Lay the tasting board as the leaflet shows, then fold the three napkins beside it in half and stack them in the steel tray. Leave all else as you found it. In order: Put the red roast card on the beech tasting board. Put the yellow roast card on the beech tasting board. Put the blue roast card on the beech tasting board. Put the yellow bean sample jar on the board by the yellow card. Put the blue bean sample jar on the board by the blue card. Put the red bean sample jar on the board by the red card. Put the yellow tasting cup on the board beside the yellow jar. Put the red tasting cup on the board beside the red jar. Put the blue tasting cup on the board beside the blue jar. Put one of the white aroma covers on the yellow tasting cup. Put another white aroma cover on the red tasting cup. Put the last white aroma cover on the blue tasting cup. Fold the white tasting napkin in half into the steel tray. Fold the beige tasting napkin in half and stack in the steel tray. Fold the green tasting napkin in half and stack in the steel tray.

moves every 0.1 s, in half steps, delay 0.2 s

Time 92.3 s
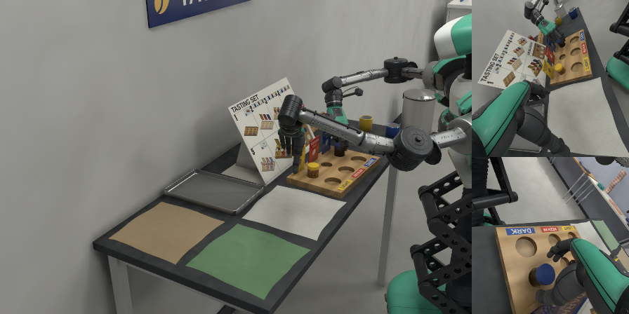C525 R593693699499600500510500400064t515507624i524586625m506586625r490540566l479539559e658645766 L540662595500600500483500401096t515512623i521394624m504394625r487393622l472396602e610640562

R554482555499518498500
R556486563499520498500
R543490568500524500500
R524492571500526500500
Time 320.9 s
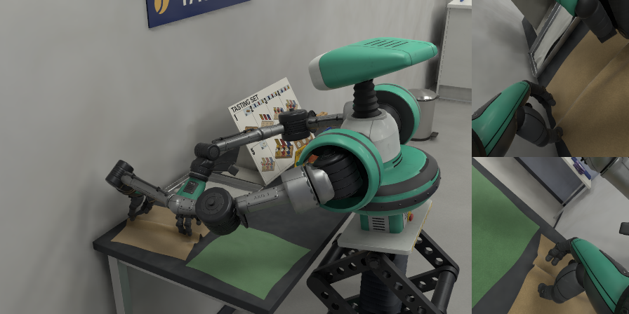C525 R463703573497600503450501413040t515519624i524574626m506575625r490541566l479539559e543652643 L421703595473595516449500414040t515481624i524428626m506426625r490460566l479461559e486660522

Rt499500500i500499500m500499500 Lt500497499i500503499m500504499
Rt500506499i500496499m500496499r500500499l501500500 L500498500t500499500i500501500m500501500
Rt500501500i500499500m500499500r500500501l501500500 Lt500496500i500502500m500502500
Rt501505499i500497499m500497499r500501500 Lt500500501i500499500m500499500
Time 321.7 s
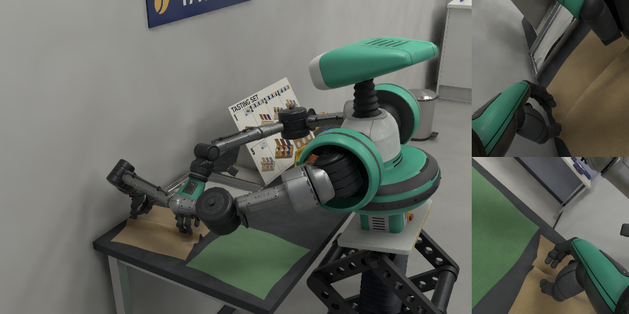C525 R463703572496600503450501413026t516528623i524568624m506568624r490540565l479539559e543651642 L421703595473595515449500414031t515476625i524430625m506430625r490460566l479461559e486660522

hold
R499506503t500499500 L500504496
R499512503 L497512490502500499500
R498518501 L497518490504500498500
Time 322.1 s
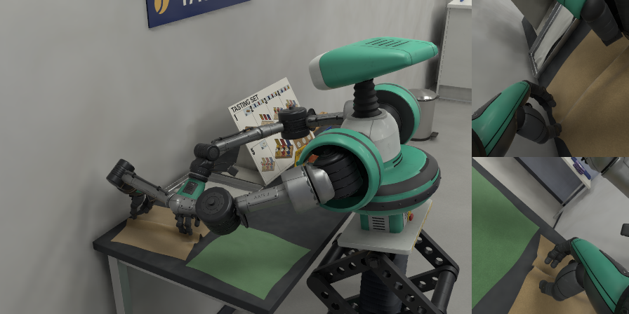C525 R463703572496600503450501413032t515524625i524570625m506570625r490540566l479539560e543651642 L421703595473595515449500414032t515476625i524430625m506430625r490460566l479461559e486660522

R500518500 L499518494504500498500
R501518502 L502518499504500498500
R500516504 L502516504
R501510502 L502510504
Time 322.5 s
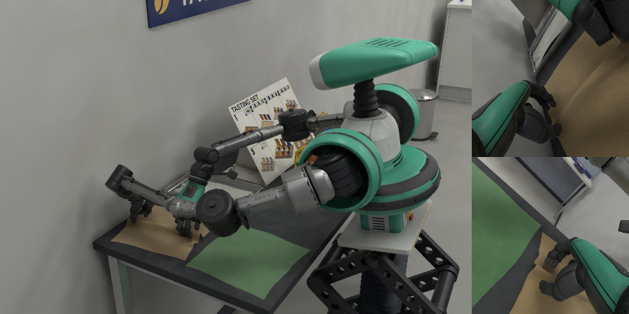C525 R463706573497600503450501413032t515524625i524570625m506570625r490540566l479539560e543653642 L420706594474595517449502414032t515476625i524430625m506430625r490460566l479461559e487661521

R500504500
hold
hold
R501500497 L500500500
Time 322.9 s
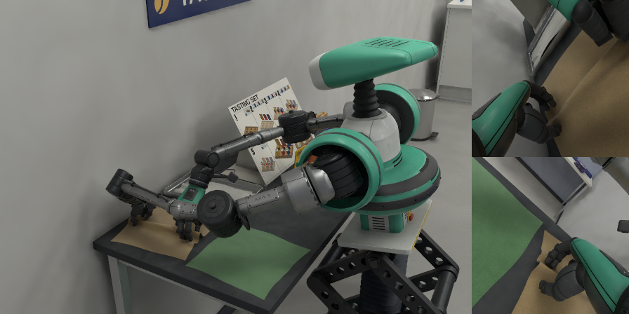C525 R463708573496600503450501413032t515524625i524570625m506570625r490540566l479539560e543654642 L421709594475595518449503414032t515476625i524430625m506430625r490460566l479461559e487662522

R498500496 L501502502
R498500496
R498500496 L500504500
hold
hold
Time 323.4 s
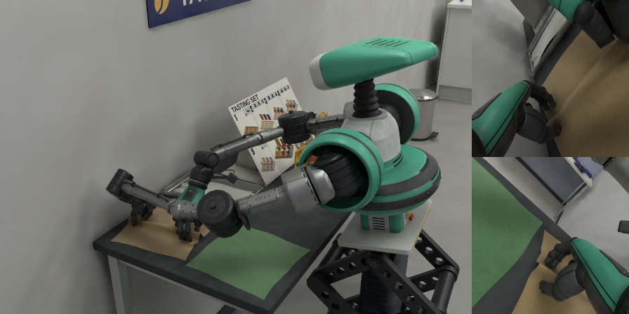C525 R462709572496600503450501413032t515524625i524570625m506570625r490540566l479539560e543654641 L421709594475595518449503414031t515476625i524430625m506430625r490460566l479461559e487662522

L500504500500500500500i500499500
hold
Li500498501
L500502500
Li501498501
R498500501
Li501497500
hold
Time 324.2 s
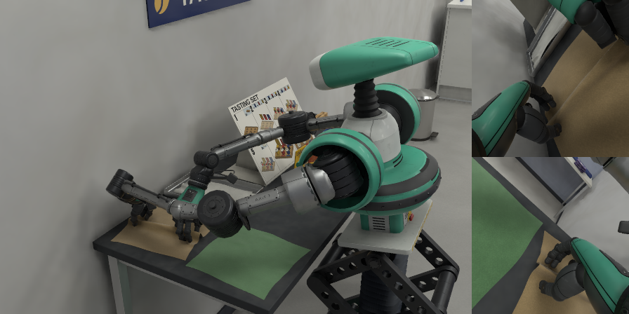C525 R462709572496600503450501413032t515524625i524570625m506570625r490540566l479539560e543654641 L421709595475595519449503414031t515476625i523431625m506430625r490460566l479461559e487662522

hold
Rt500506500i500495500m500495500 Lt500493499i500504500m500504500
hold
Rt500506500i500495500m500495500 Lm500504500
Rt500505500i500495500m500495500 Lt500496500i500505500m500504500
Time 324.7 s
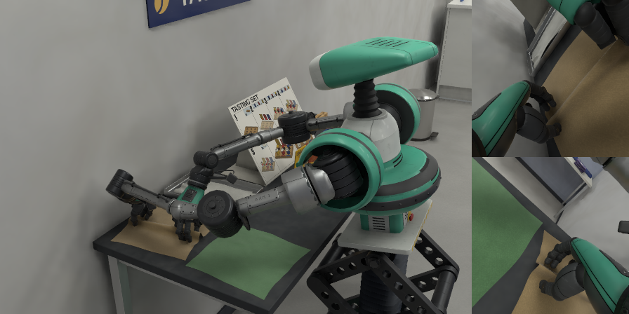C525 R462709572496600503450501413027t515526625i524568625m506568625r490540566l479539560e543654640 L421709595475595519449503414027t515473624i524431625m506431625r490460566l479461559e487662522

Rt500505500i500495500m500495500 Li500505500m500504500
Rt500505500i500495500m500495500 Lt500498500i500506500m500504500
Rt500505500i500494500m500495500 Lt500497500i500507499m500504500
Rt500505500i500495500m500495500 Lt500497500i500508499m500504500
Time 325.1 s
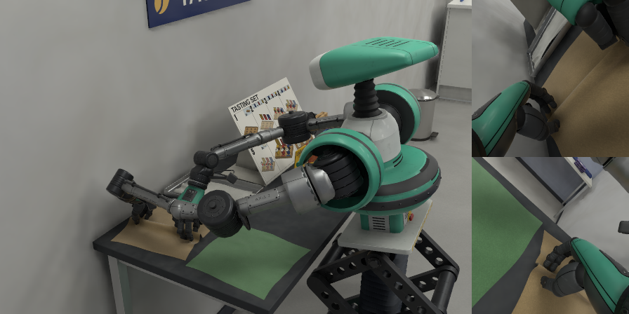C525 R462709572496600503450501413014t515533625i524562626m506562625r490540566l479539560e543654640 L421708595475595519449504414018t515468624i524433626m506437625r490460566l479461559e487662522

Rt500505500i500494500m500495500 Lt500497500i500508499m500504500
Rt500505500i500494500m500495500 Lt500497500m500504500
Rt500506500i500494500m500495500 Lt500496500i499507499m500504500
Rt500507500i500493499m500495500 Li499507499m500504500
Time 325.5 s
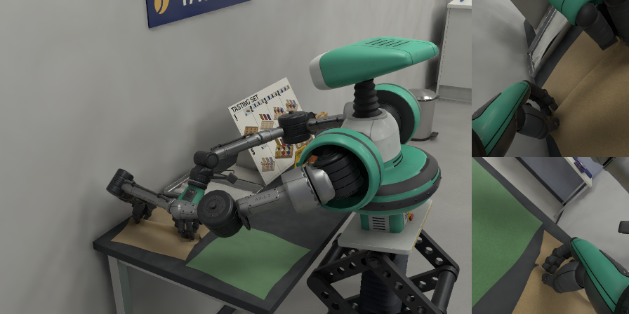C525 R462709572496600503450501413003t515538625i524555626m506556625r490540566l479539560e543654640 L421708595475595519449504414010t515465624i524439626m506441625r490460566l479461559e487662522

Rt500508499i500493498m500494499 Lt500496500m500505500
Rt500505499m500493499 Lt499496500i500506499m500505500
Rt501510497i498495499m500495498r500500499l500500499 Lt499496500i500506500m500505500
Rt502520493i496491496m499490495r500500497l500500498 Lt500496500i500506500m500505500
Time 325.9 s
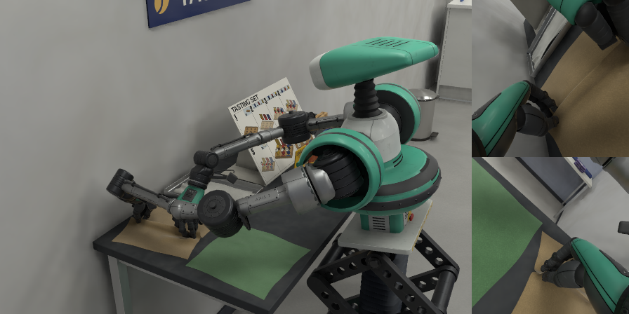C525 R462708572496600503450501413000t515539626i525550626m507553627r490540566l479539560e543654640 L421708595475595519449503414001t516461624i524444626m506446625r490460566l479461559e487662522

Rt503528490i495488495m498487493l501500497 Lt500494500i499507499m500506500
Rt503529489i496487495m498487493r500500497 Lt500493499i499508498
Rr500500497l501501497 Lt500493498i499507498m500503498
Rr500500497 Lt501484494i497511496m499508495r500500498l500500498
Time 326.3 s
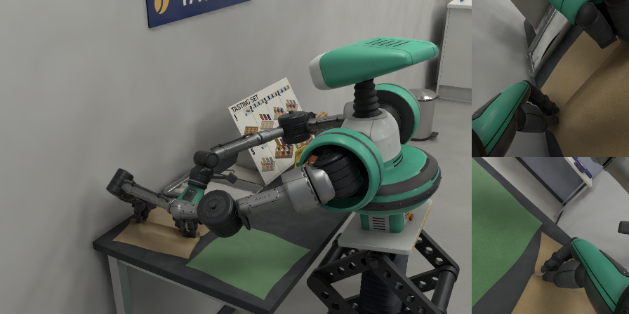C525 R462708572496600503450501413000t514540626i524550626m505552627r490540564l479539558e543654640 L421708595475595519449503414000t515461626i524447627m506450627r490460566l479461559e487662522

Rr500500497l500500498 Lt502476490i496514495m499511493r500500497
Rr500500497l500500498 Lt502473489i495515494m498513493l501500497
Rl500500498 Lt502474489r500500497
Rr500501497l500501498 Li495512495r500500497l501499497
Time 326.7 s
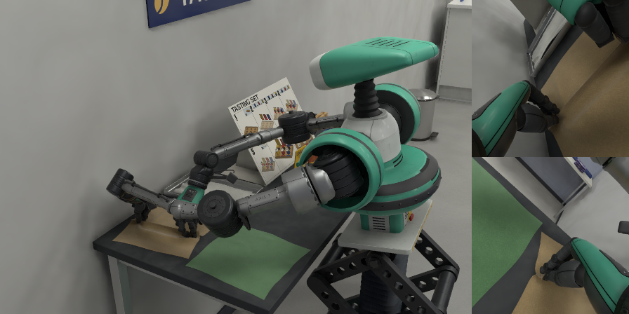C525 R462708572496600503450501413000t513541626i526546624m505552627r490540560l479539555e543654640 L421708595475595519449503414000t516461625i525450626m508451626r490460564l479461558e487662522

Rl500501498
Lr500500497l500500498
Rr499501499l500501499 Ll500500498
Rl500501499 Lr500499497l500500498
Rr500501499 Ll500499498
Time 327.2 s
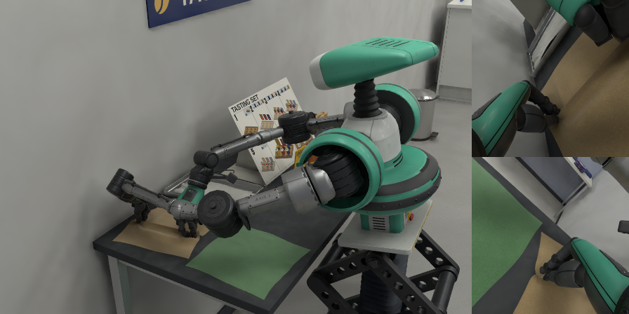C525 R462708572496600503450501413000t513541626i526546624m505552627r490541557l479541552e543654640 L421708595474595518449503414000t516460625i526452625m508452626r490460560l479460554e487662522

Rr500501499 Lr500499498
Lr499499498l500499499
R502500499r500501499 L497504499l500499499
Lr499499499
L499504498r500498499
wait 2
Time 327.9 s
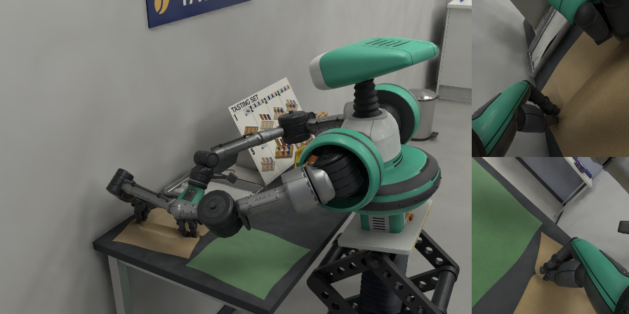C525 R462708572496600503450501413000t513541626i526546624m505552627r490543556l478542551e543654641 L421708595475595518449503414000t516460625i526452625m508452626r490458556l478459551e487662522

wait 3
R500494500 L500496500
R500484500 L500486500498500501500
R501470502 L503472501
R501460502 L505460502498500501500
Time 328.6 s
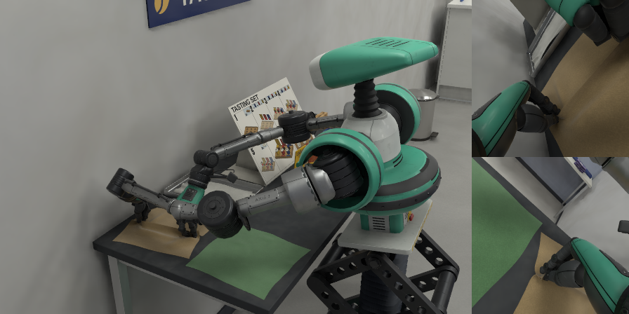C525 R462708572496600503450501413000t513541626i526546624m505552627r490543556l478542551e543654641 L421708594475595518449503414000t516460625i526452625m507454625r490457556l478459551e487662521

R502454499501500502500 L505456502498500501500
R502454499m500486492 L504456503t501478492i495509496m498507496
R503456501e495472507 L503458505498500501500t500484495i496506498m498504498
R501456502501500502500t504528489e496464509 L504458507t500486496m498503498
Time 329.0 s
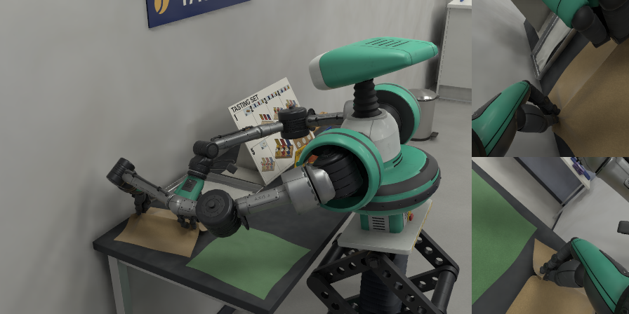C525 R462699572496600503450501413000t513541626i526546624m505552627r490543556l478542551e543651642 L422700595474595517449501414000t516460625i526452625m507454625r490457556l478459551e486660520

R503460501e498468508 L506456506498502501500t501484494i497507497m498505497
R505460502 L506454506t502482493i497509496
R508460502500502500500 L507454505t502480492i496510496m499507496e494478497
R509458504 L510454506t502478492i496511496m499507496
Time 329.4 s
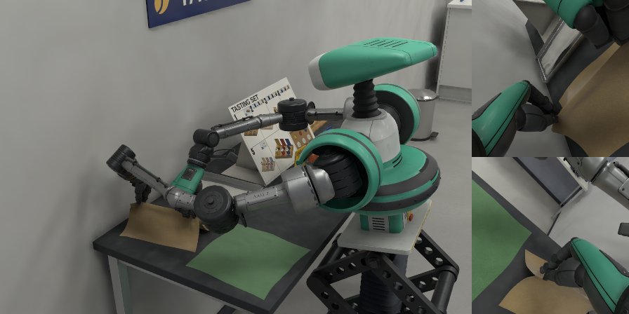C525 R463691573495600504450501413000t514541626i526546624m509552627r490543556l478542551e542645644 L423691596473595516449500414000t515459625i525450625m506454625r490457556l478459551e485658520

R510458506503500501500 L508456507t503476490i496511495m500507495
R510456506 L507458510t503476490i496512495
R509458509501500502500i494491496 L506458511m501505497
R507460510 L506460511t502481492i494512495
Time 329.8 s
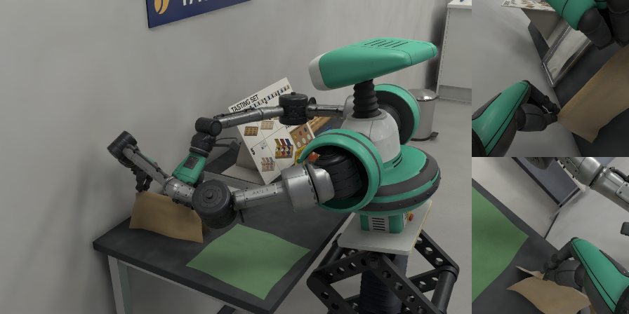C525 R464682574494600505450501414000t514541626i526546624m509552627r490543556l478542551e543641646 L424682597473595516449500414000t515455624i527450626m504457623r490457556l478459551e484654519

R506466511 L505468509t502480491i493513494
R506478506 L506478506500502500500
R504490503i497489495 L504490503t500483493i494513495m498505497
L501496502t499490496i497512496m499503499
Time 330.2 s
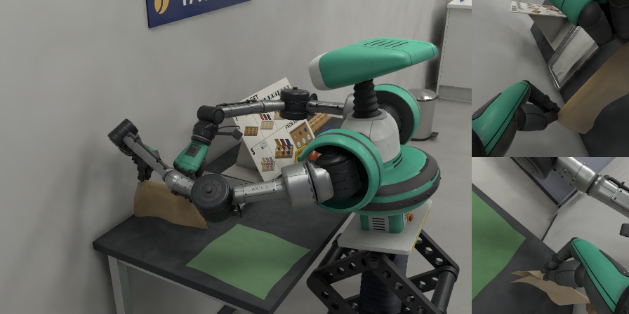C525 R466675576493600505449501414000t514541626i523548625m508552627r490543556l478542551e544637648 L425675599473595516448500414000t517454624i526448626m507456624r490457556l478459551e483651521

Lt500492497i497511496m500502499
Ri494491496
hold
hold
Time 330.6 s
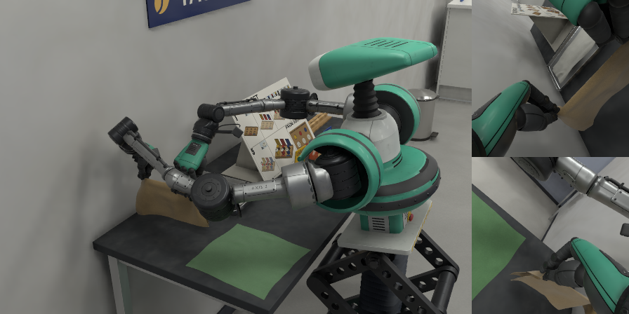C525 R466674576494600505449501414000t514541626i526547625m509552627r490543556l478542551e544637649 L426674599473595516448500415000t516455624i526449626m506457623r490457556l478459551e483650521

Ri495488495
hold
hold
hold
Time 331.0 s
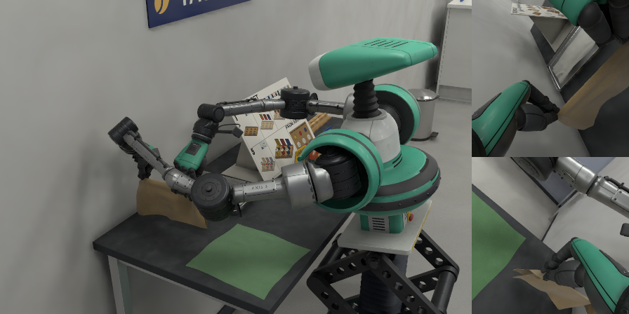C525 R466674576494600505449501414000t513541626i523548625m508552627r490543556l478542551e544637648 L426674599473595516448500415000t517455624i526449626m506457623r490457556l478459551e483650521

hold
hold
Rm497486493
hold
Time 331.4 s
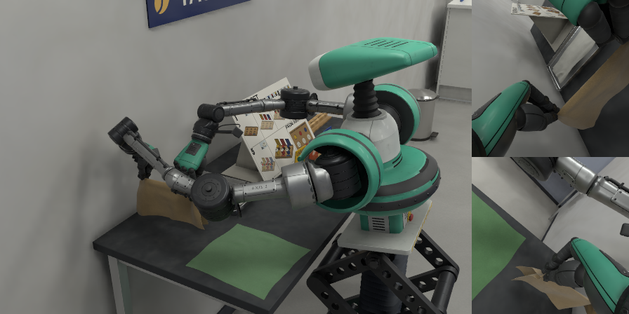C525 R466674576494600505449501414000t512540626i522548625m508552626r490543556l478542551e544637648 L426674599473595516448500415000t517455624i526449626m506457623r490457556l478459551e483650521

hold
hold
hold
hold
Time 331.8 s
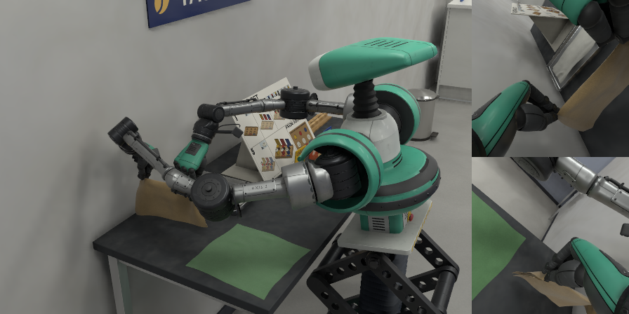C525 R466674576494600505449501414000t511540626i522548625m503551626r490543556l478542551e544637648 L426674599473595516448500415000t517455624i526449626m506457623r490457556l478459551e483650521

hold
hold
hold
hold
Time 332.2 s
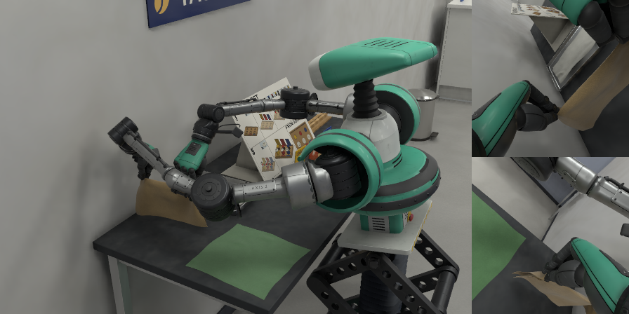C525 R466674576494600505449501414000t511540626i522548625m503551626r490543556l478542551e544637648 L426674599473595516448500415000t517455624i526449626m506457623r490457556l478459551e483650521

hold
hold
hold
hold
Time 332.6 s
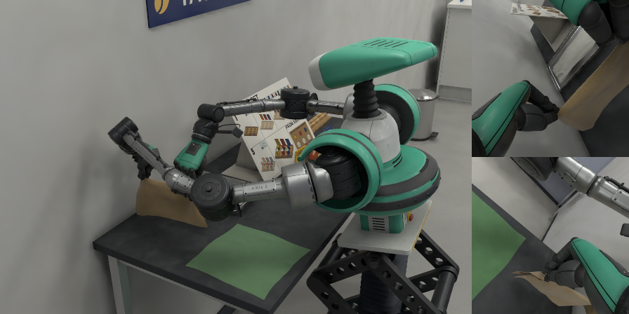C525 R466674576494600505449501414000t511540626i522548625m503551626r490543556l478542551e544637648 L426674599473595516448500415000t517455624i526449626m506457623r490457556l478459551e483650521

R504500507 L506500508
R509502516501502502500 L511504517501500502500
R516506525e515498528 L518508525
R522510529501500502500e517500532 L521510530501500502500
R522510533e522504536 L522510533501500502500
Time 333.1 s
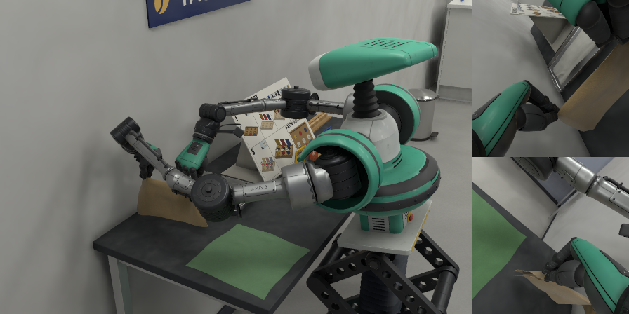C525 R467674578493600506449501414000t511540626i522548625m503551626r490543556l478542551e545637650 L427674602473595516448500415000t517455624i526449626m506457623r490457556l478459551e483651522

R522512533 L522514533501500502500
R522512533501500502500 L522512533501500502500
R524512532 L522512533501500502500
R522512533503500501500 L522512533501500502500
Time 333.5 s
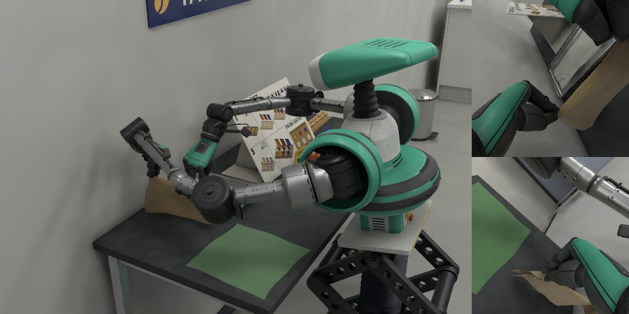C525 R471677585492600506449501414000t511540626i522548625m503551626r490543556l478542551e549638657 L432677608472594517448500415000t517455624i526449626m506457623r490457556l478459551e484653523

R521510534 L523510535
R521508534501500502500 L523510535501500502500
R522508532 L522510533
R522508532 L522510533
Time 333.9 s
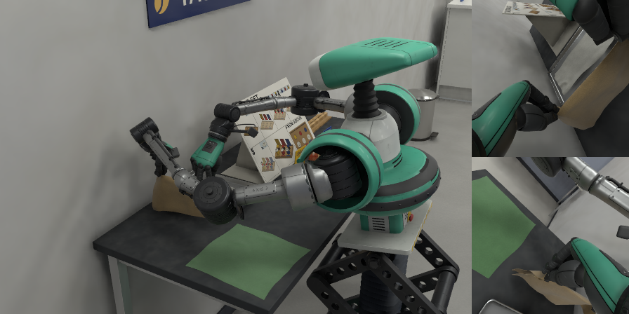C525 R476679592491599507449501414000t511541626i522548625m503551626r490543556l478542551e554639664 L436679616471594517448500415000t517455624i526449626m506457623r490457556l478459551e485655526

R520508533503500501500e528498526 L522508533
R521508534 L521508534
R521508534 L521506534
R520512533501500502500 L523508535
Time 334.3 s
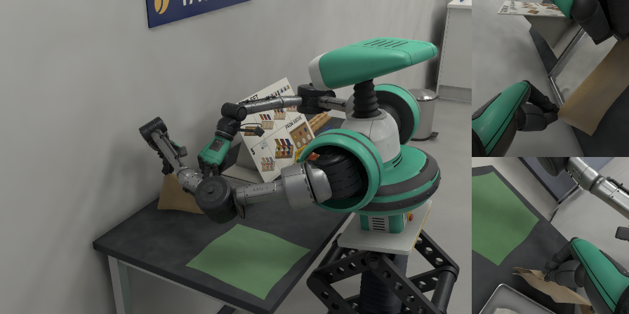C525 R480681599489599508449501414000t511541626i522548625m503551626r490543556l478542551e560641670 L441682623470594517448499415000t517455624i526449626m506457623r490457556l478459551e485656529

R520510533 L522510533
R522508532 L520512533
R522508533 L520512533e502498517
R523510535501500502500 L522512533
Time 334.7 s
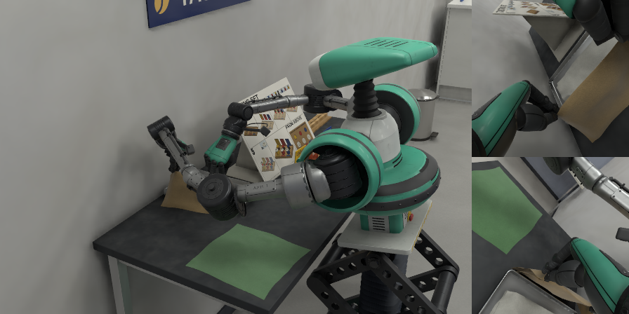C525 R484683606488599509449501414000t511541626i522548625m503551626r490543556l478542551e566642675 L445684630470594517448499414000t517455624i526449626m506457623r490457556l478459551e486657534

R523510535499500503500 L525510534499500503500
R521510534 L525510534
R519512535499500503500e537502519 L520510533
R520514533499498503500e537502519 L520512533498500501500
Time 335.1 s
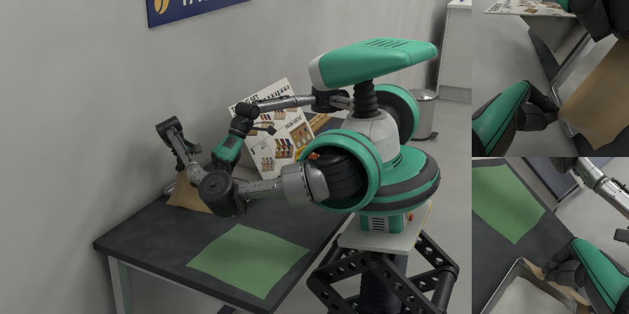C525 R489685613487599508449500414000t511541626i522548625m503551626r490543556l478542551e573643680 L450686637470594517448498415000t517455624i526449626m506457623r490457556l478459551e487657538

R520512533498500501500 L520510533
R518510525498500501500 L520510528498500501500
R513506520 L513504520498500501500
L509502509
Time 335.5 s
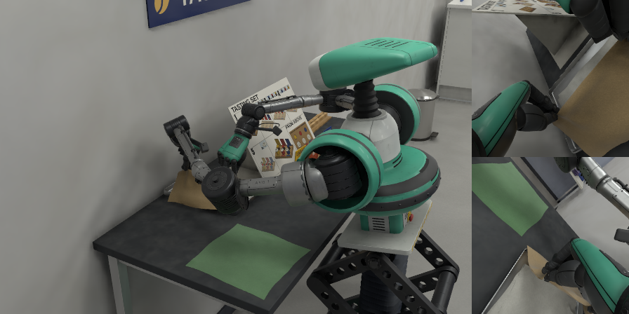C525 R493688620485599507449499414000t511541626i522548625m503551626r490543556l478542551e581644683 L454689644469594516448497415000t517455624i526449626m506457623r490457556l478459551e489657543

hold
hold
hold
hold
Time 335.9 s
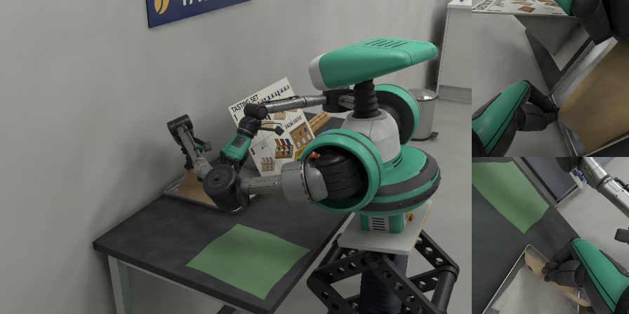C525 R494689622485599507449498414000t511541626i522548625m503551626r490543556l478542551e583645684 L455689646469594515448496415000t517455624i526449626m506457623r490457556l478459551e490657545

hold
R504502507499500503500 L503502505
R508506514 L505506513498500501500
R510508519 L510510519
R512510523 L511512521
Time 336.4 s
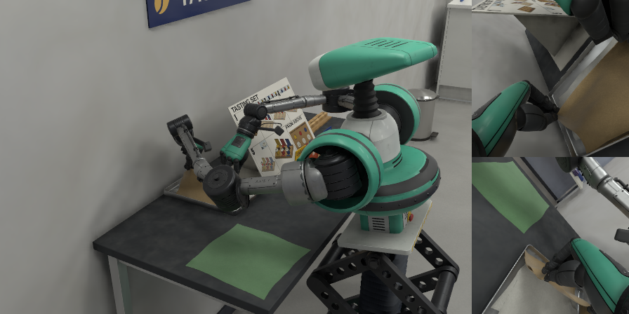C525 R494689622484598507449498414000t511541626i522548625m503551626r490543556l478542551e584645684 L455690646469594515448496415000t517455624i526449626m506457623r490457556l478459551e490657546

R512512523499500503500 L511514521499500503500
R511514521 L509514520
R510516519499500503500 L510512522
R510518519 L509514520498500501500
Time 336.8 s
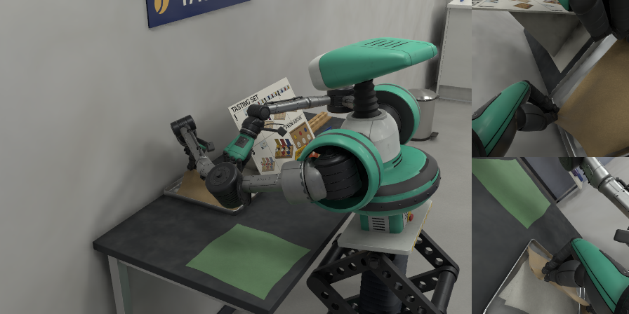C525 R497691627483598507449497414000t511541626i522548625m503551626r490543556l478542551e589646686 L457692650468594514448495415000t517455624i526448626m506457623r490457556l478459551e491657550

R512518518499500503500 L509516518
R512518518 L509516516
R511518517 L509518516
R511518517501500502500 L509520516498500501500
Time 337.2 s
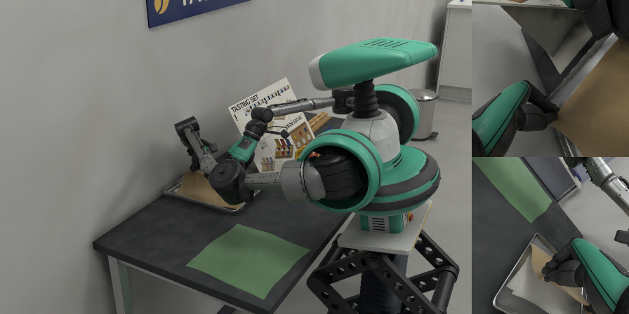C525 R499695631481598506449495414000t511541626i522548625m503551626r490543556l478542551e593648687 L459695654467594513448494415000t517455624i526448626m506457623r490457556l478459551e494657554

R509520516 L508522514
R508522514 L509522516
R505524513 L508524511
R506524511 L508522511
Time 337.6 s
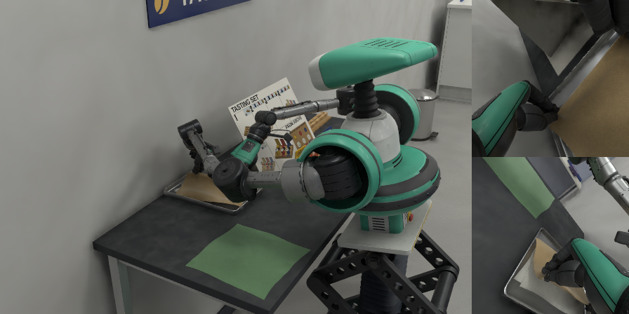C525 R501699634480598506449495414000t511541626i522548625m503551626r490543556l478542551e597649687 L461700658467594512448493415000t517455624i526448626m506457623r490457556l478459551e496657557

R507522510e510500501 L506520508
R506516508 L506516508
R505508504 L505510504
R503504501498500501500
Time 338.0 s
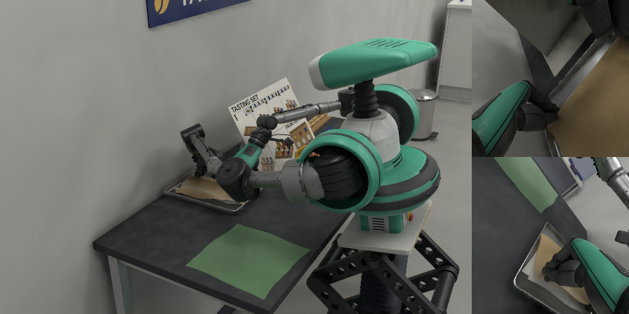C525 R502704637480598506449495414000t511541626i522548625m503551626r490543556l478542551e599650688 L462704660467594512448493415000t517455624i526448626m506457623r490457556l478459551e498659560

hold
hold
hold
R497498499t507527490i498489495r500500501 L498498501t499492497i497508497m499500500
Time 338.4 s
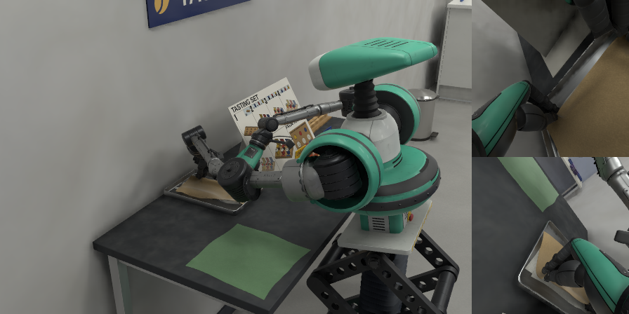C525 R503705638480598505449494414000t511541626i522548625m503551626r490543556l478542551e600650688 L463706661467594512448493415000t517455624i526448626m506457623r490457556l478459551e499659560

R496496500t506515495i501498499m503495496r500499503l501499503 L495496503t499500499i498501499m501493501r500502503l500501501
R494496501t505498498i503510501m504508498r500498508 L495494503t499511500i500491501m501485502r500502507l501502505
R493496504t504489499i503516501m502513499r500498505l501498507 L496494502t499516501i499487501m501483502r500502506l501502508
Rt503487498i500513499m502512499l500499504 L498494501t499517501i499486500
R498498501i500510499r500500502 L498494501i498493497m500490501r500500502
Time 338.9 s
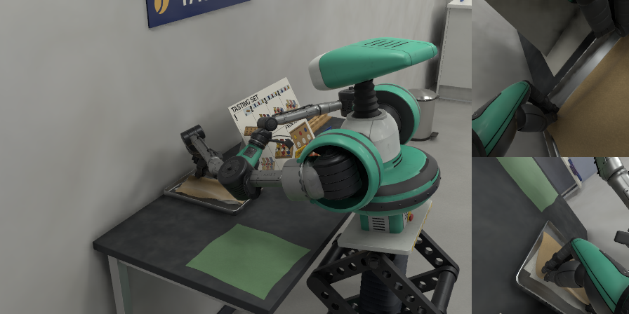C525 R502705638480598505449494414000t512541625i523550625m505554626r490542559l479541553e599650687 L462705661467594512448493415000t516456624i525447626m506454622r490458559l478460553e499658561

Rt500496500i500504500m501502500r500501503l500500502 Lt500503500i499497498r500500502
Ri500501501r500500502 Li500500499r500500502l500500501
Rr500500502 Lr500500502
Ri500499500l500500501
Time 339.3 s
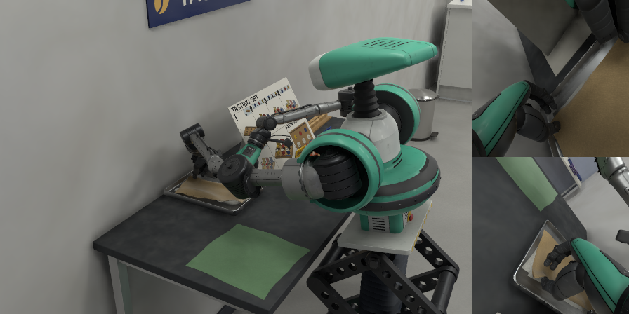C525 R501704638480598505449494414021t515529624i524565625m507565625r490541563l479539557e599650687 L462704661467594512448493415020t515472625i523436625m507437625r490459563l479461559e499657562

Rr500499501 Lr500501501
Lr500501501
R503496501r500500501 L504496503
R508490507 L508492507e499490503
R514480513502500499500 L514484513e497482504
R518472517504500498500 L516474517504500498500e496478505
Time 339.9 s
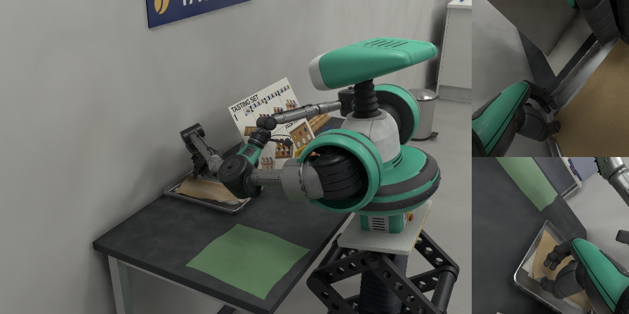C525 R501704638480598505449494414020t515529624i524564625m507564625r490540566l478539559e599650687 L462704662467594512448493415020t515471625i524436625m507436625r490460566l479461560e499657562

R516466509503500496500 L515464508e491482496
R510460493503500496500 L508458489503500496500e481490478
R500462475502500495500 L500464470502500495500e474498464
R495470462 L493474458
